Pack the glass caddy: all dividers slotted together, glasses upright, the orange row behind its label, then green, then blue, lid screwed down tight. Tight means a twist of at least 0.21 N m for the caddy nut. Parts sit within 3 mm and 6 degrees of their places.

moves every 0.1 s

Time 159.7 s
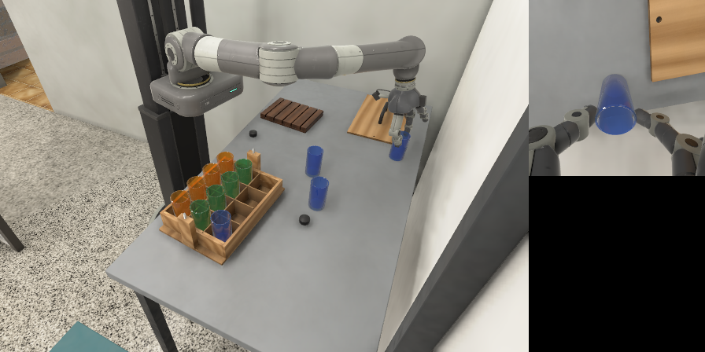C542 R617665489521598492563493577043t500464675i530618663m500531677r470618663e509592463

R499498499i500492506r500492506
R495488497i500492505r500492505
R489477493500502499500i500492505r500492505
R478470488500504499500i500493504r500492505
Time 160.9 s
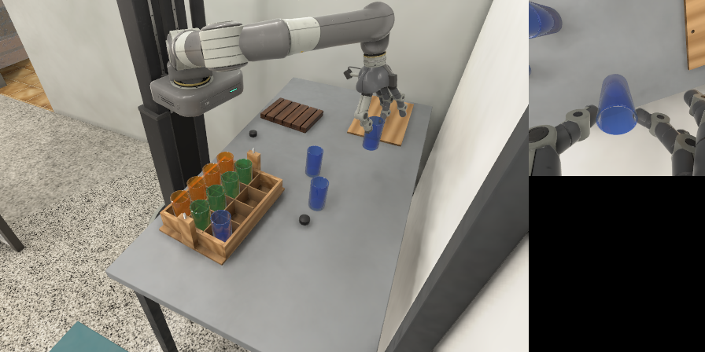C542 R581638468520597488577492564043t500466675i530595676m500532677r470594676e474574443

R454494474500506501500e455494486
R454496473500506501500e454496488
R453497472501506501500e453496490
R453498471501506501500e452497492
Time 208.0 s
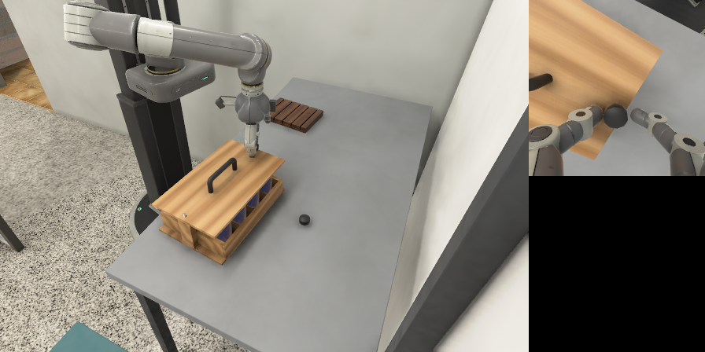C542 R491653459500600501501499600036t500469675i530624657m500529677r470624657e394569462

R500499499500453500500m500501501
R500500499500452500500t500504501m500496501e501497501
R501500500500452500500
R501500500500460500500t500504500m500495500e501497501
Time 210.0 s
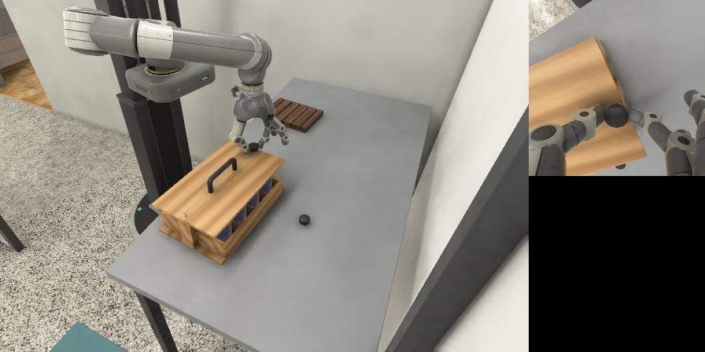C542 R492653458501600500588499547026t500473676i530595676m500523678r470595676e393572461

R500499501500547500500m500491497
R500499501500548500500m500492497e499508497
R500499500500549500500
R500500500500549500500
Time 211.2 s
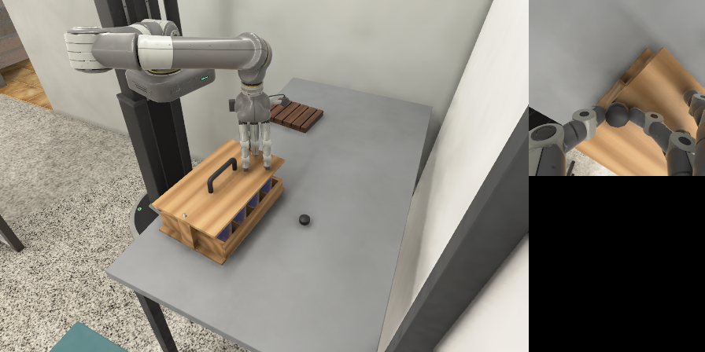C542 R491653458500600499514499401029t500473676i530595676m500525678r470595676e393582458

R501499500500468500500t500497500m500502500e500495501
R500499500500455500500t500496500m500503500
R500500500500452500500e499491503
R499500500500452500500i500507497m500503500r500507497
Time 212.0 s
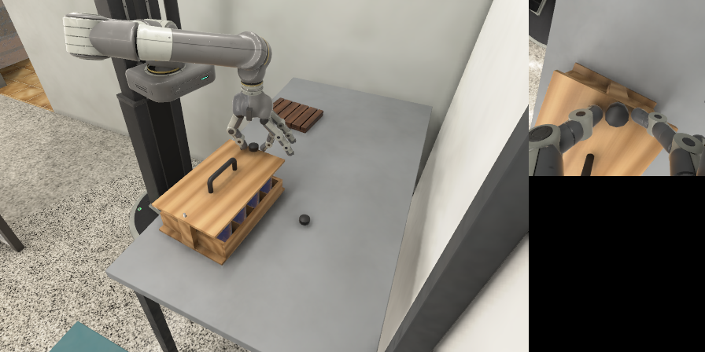C542 R492652458501600499600499497038t500469676i530617663m500530678r470615665e393575460

R500501500500452500500i500509493r500510492e501494502
R500500499500453500500r500508494
R500499500500453500500r500505497e501495502
R500499500500452500500i500502498r500502498
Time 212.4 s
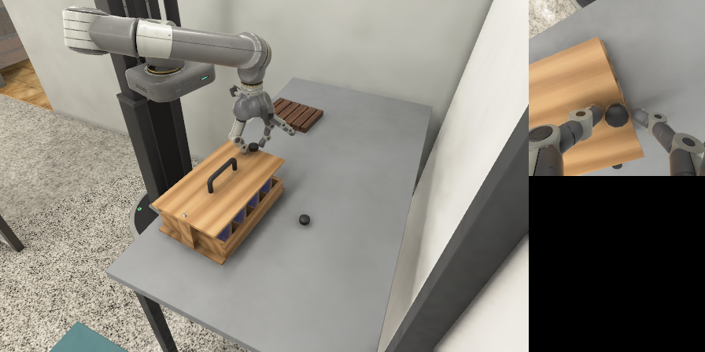C542 R492652458501600500581499558038t500469676i530623658m500530678r470624657e393572461

R499500500500453500500i500501499e501495502
R500500501500453500500
R500500501500452500500e501497501
R500500500500452500500
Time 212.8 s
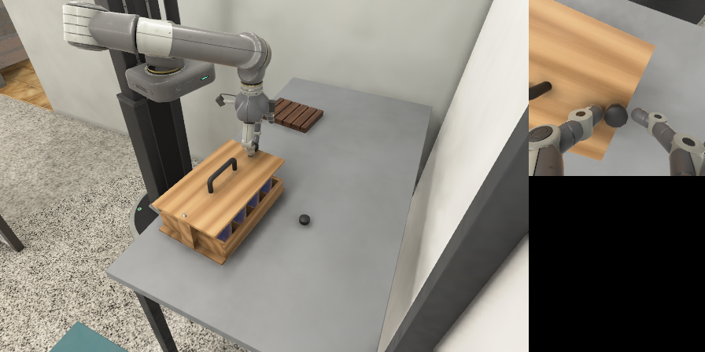C542 R491652459501600501512499599038t500469676i530624657m500530678r470624657e393569462

R500500500500453500500e501496502
R500500500500453500500t500502500m500498500
R500500500500453500500t500505500m500494500e501497501
R501500500499453500500t500505500
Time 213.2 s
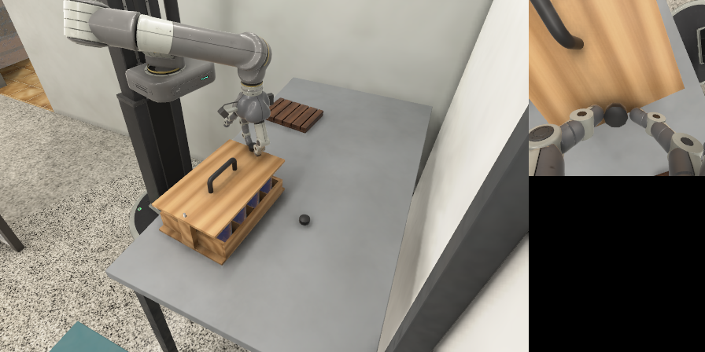C542 R491652458500600501443499582032t500471676i530624657m500526678r470624657e394568463

R501501500500465500500t500503499m500495498r500500501
R500500500500484500500t500508497i500495504m500487495r500497503e500501500
Rt500509497i500493506m500486495r500493506
Rt500510497i500492506m500485495r500493506
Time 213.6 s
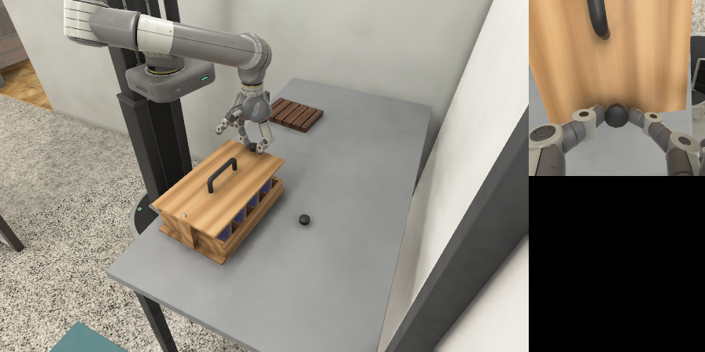C542 R491653458500600501425499566026t500474675i530621660m500523677r470622659e394567463

Rt500511496i500492506m500483494r500492506
R500499500500513500500i500492506r500492506
R499499500500533500500t500512496i500492505m500482494r500492506e499502499
R499499500500545500500i500492505m500483494r500492505
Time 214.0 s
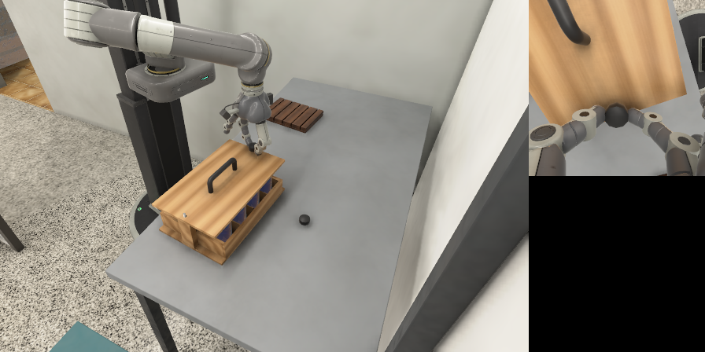C542 R491653458500600501443499582025t500474675i530611668m500522677r470612667e394568463

R500499500500547500500i500492505r500492505e499504498
R500498500500547500500t500511497i500492505r500492505
R500498500500548500500i500492505m500484495r500492505e499504498
R500499500500548500500i500493504r500493504
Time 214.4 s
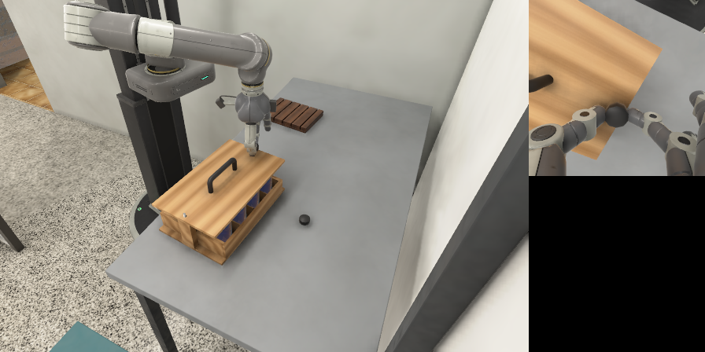C542 R492653458500600501522499598025t500474675i530600674m500522677r470601674e394569462

R499499500500547500500t500510497m500485495r500496502e498506498
R499499500500547500500t500509498m500487496
R499499500500547500500t500507498m500488496r500498501e499506498
R499499500500547500500i500499500m500489497
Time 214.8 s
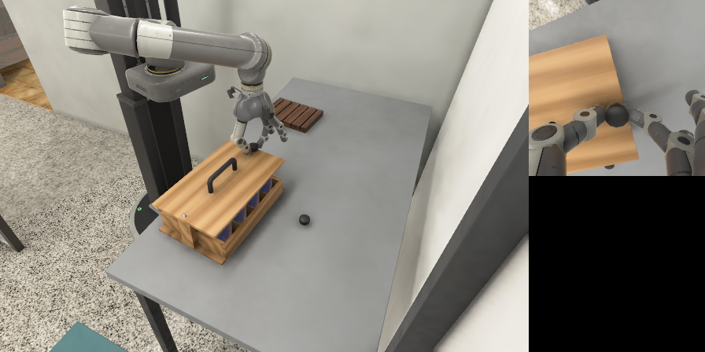C542 R492653458501600500581499559025t500474676i530597676m500523678r470598675e393572461

R500499500500547500500t500506498m500490497e499505498
R500499500500548500500t500505498i500499500m500492497r500499500
R500499500500548500500t500504499i500499500m500493498e499507498
R500499500500547500500i500500499m500494498
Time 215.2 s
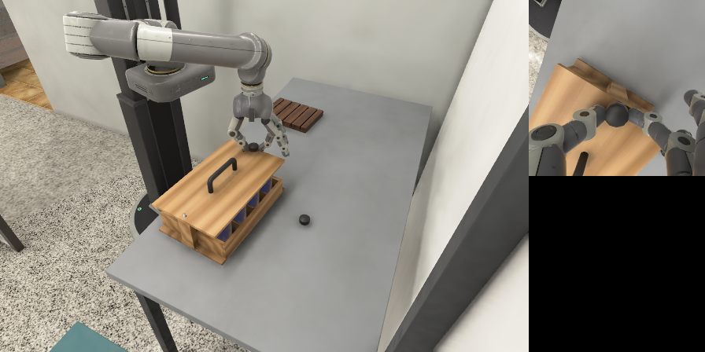C542 R492653458501600500599499489026t500474676i530595676m500523678r470596676e393574461

R500500500500547500500i500501499m500493498e499508497
R500500500500547500500i500502499
R500500501500547500500m500494498r500501499e500509497
R500500501500547500500
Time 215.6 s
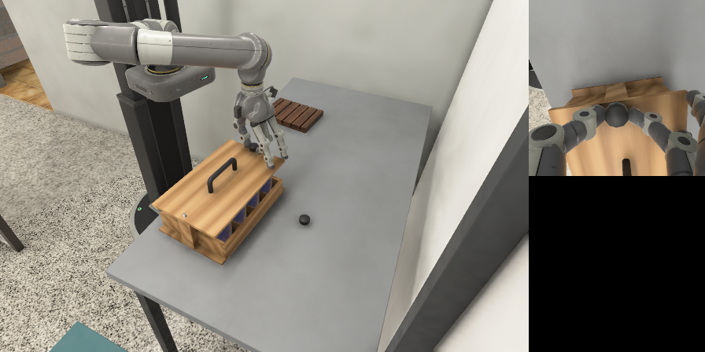C542 R491653458501600499567499426026t500474676i530597675m500523678r470597675e393578459

R500499501500548500500i500502499r500502499e500510497
R500499501500549500500t500504499
R500500500500536500500t500502499i500501500m500497499r500501500
R500499500500516500500t500499500i500499501m500500499r500499501
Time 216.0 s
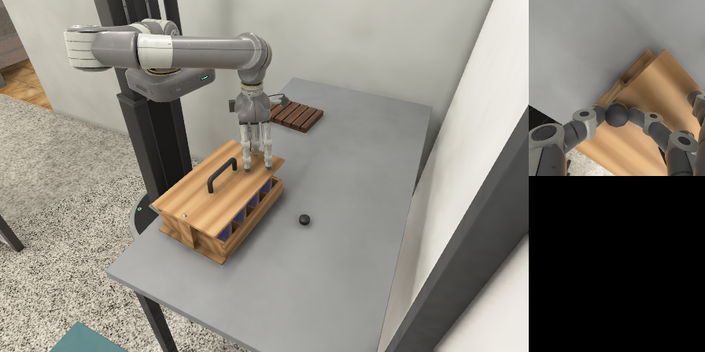C542 R491653458500600499513499401027t500473676i530598674m500524678r470599674e393581458

R500499500500490500500t500498500m500502500r500498501e500501500
R500500500500466500500t500497500m500503500
R500500500500454500500t500496500m500504500r500499500e500490503
R500499500500452500500e501490503
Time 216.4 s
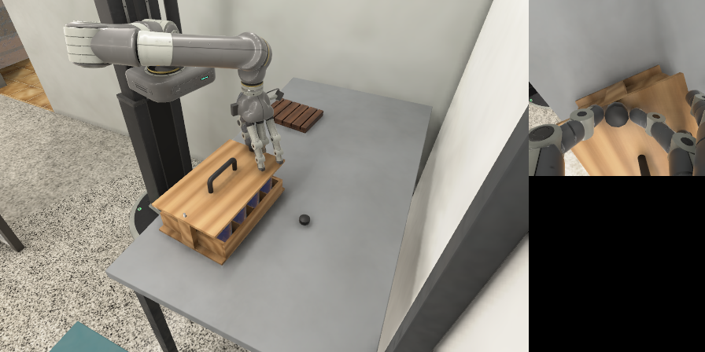C542 R491653458500600499560499420034t500470676i530597675m500528678r470597675e393579459

R500500500500452500500i500506496r500507496
R500500500500453500500i500517490m500501500r500516491e500493502
R500500500500453500500i500519488r500520488
R500500500500452500500i500518488r500518488e500494502
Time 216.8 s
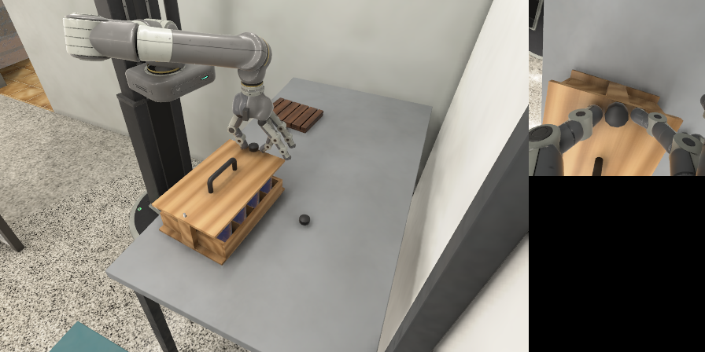C542 R492653458501600499598499481037t500469676i530614665m500529678r470614665e393575460

R500500500500452500500i500511492r500512491
R500500500500453500500i500508494r500507494e500494502
R499500500500453500500r500504496
R500500500500452500500e501495502
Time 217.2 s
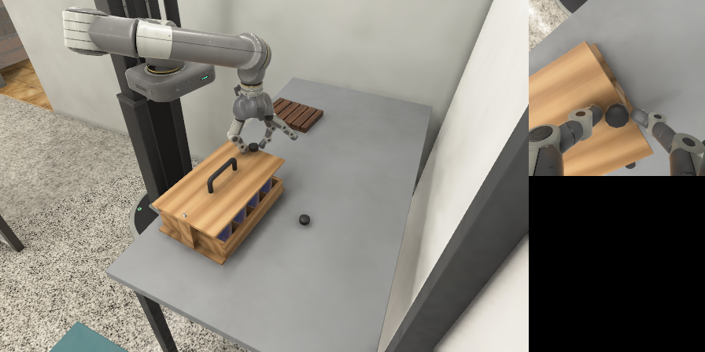C542 R491653458501600500585499552037t500468676i530624658m500529678r470623658e393572461

R500500500500453500500i500501499
R501500500500453500500e502495502
R501499499500452500500r500501500
R500499499500453500500e502496501
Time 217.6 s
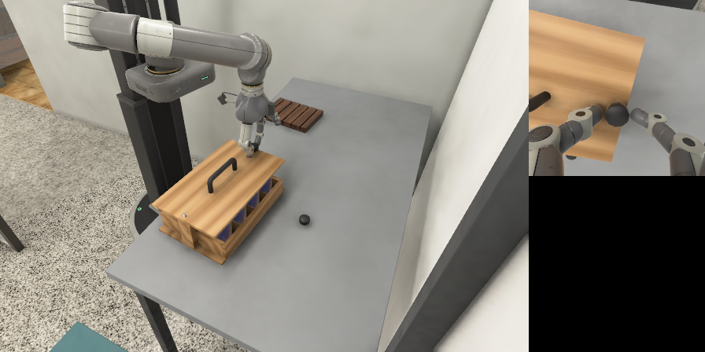C542 R492653458501600501528499596037t500468676i530625657m500529678r470625656e394569462

R500499500500453500500
R500500501500453500500e501497501
R501500501499453500500t500503500m500498500
R500500500499452500500t500505500m500496500e501497502
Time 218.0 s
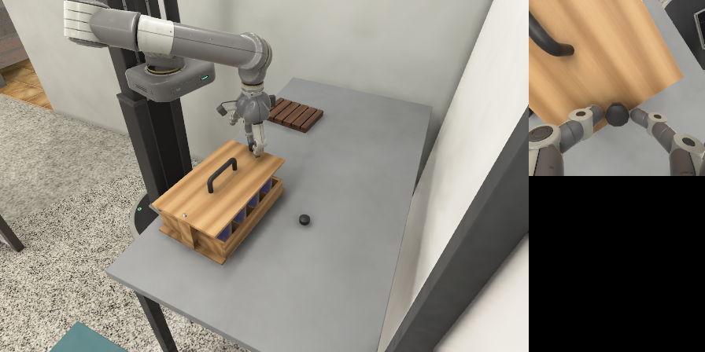C542 R492652458500600501457499590035t500470676i530625657m500528678r470625657e394568463

R500500500500453500500t500505500m500496500
R500500500500468500500t500501500m500499500
R500500500500487500500t500507498i500497502m500490497r500498501
Rt500512496i500493506m500482494r500494505
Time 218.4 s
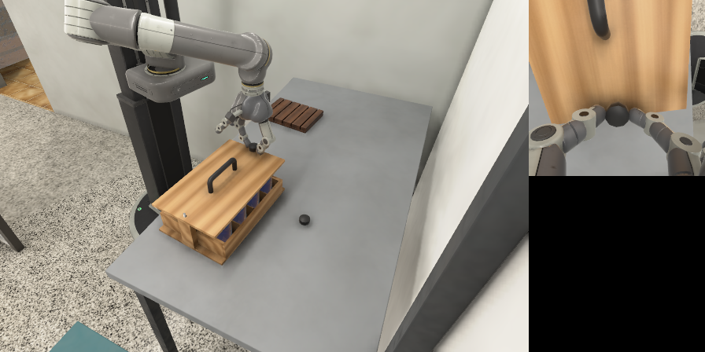C542 R491653458499600501425499567027t500474676i530623658m500524677r470623658e394566464

Rt500514495i500493506m500479492r500493506
R500499500500501500500t500512496i500492506m500482494r500492506
R500499500500515500500i500492506r500492506e499503498
R499499500500534500500t500511497i500492506m500483495r500492506
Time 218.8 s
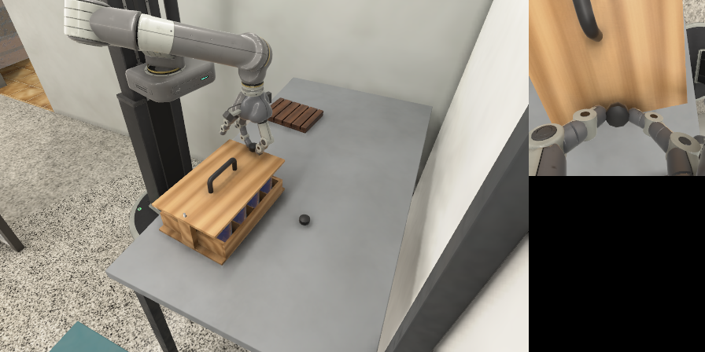C542 R491653458500600501438499578025t500475675i530613666m500524677r470614666e394567463

R499499500500545500500t500510497i500492505m500484495r500492505e498505498
R499499500500547500500i500492505m500485495r500492505
R499500500500547500500t500509497i500492505m500487496r500492505e498504499
R499499500500548500500t500508497i500492505m500488496r500492505
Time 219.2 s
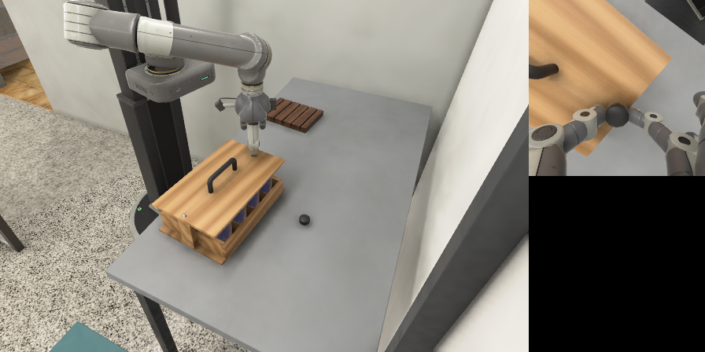C542 R491653458500600501496499600025t500474675i530605672m500523677r470605671e394569463

R500499500500548500500t500507498i500493504m500490497r500493504e499505498
R500499500500547500500i500496502r500496502
R500499500500547500500m500490497r500498501e499505498
R500499501500547500500i500499500r500498501
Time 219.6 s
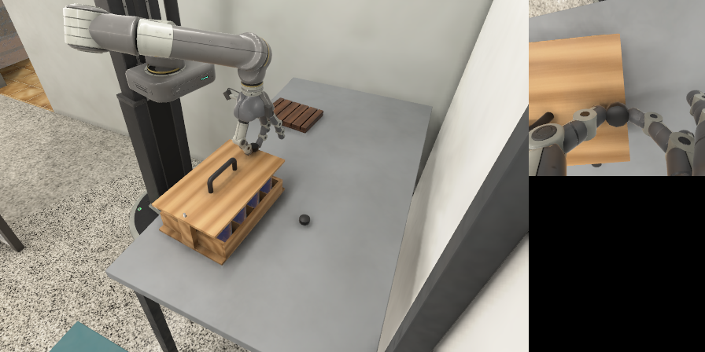C542 R492653458501600500571499571026t500474676i530598675m500524678r470599675e393571462

R500500501500547500500t500506498i500498500m500491497e499505498
R499500501500547500500i500498501e499508497
R499499501500547500500i500497501r500499500
R500499501500548500500e499508497
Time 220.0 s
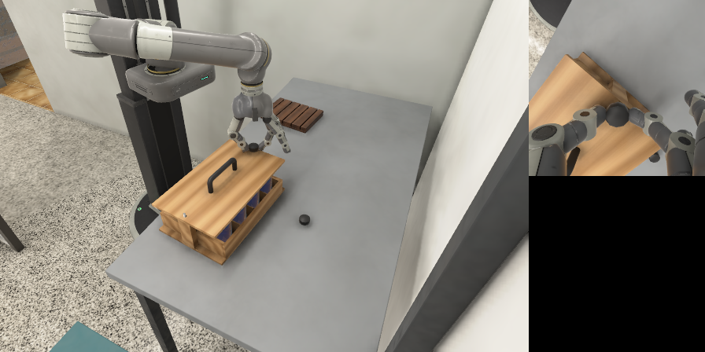C542 R491653458501600499600499506026t500474676i530595676m500524678r470597676e393573461

R500499501500548500500
R500500500500547500500m500490497r500498501
R500500500500547500500e499509497
R499500500500547500500
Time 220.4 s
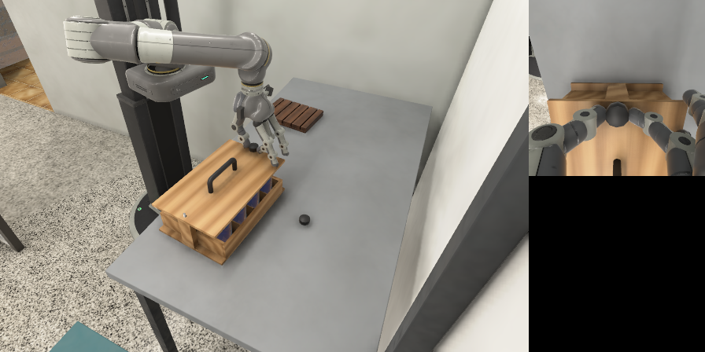C542 R491653458500600499583499445026t500474676i530594676m500524678r470595676e393576460

R500500500500547500500e499509497
R500499500500548500500
R500499500500548500500m500491497e499510497
R500499500500534500500t500502499m500496499
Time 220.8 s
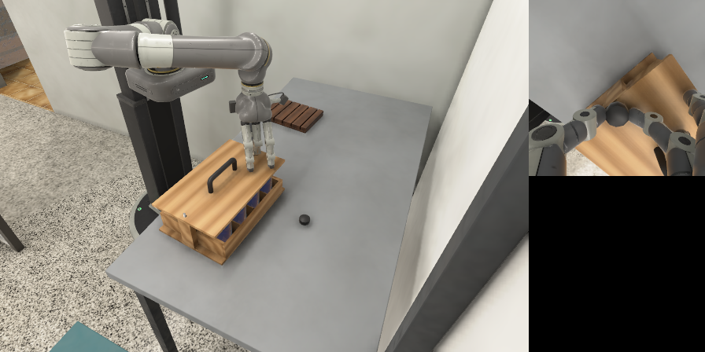C542 R491653458499600499519499402026t500474676i530594676m500524678r470595677e393580459

R500499500500514500500t500499500m500501500
R499499500500488500500t500498500m500502500
R499499500500465500500t500497500m500503500e499492503
R500499500500454500500t500497500m500504500
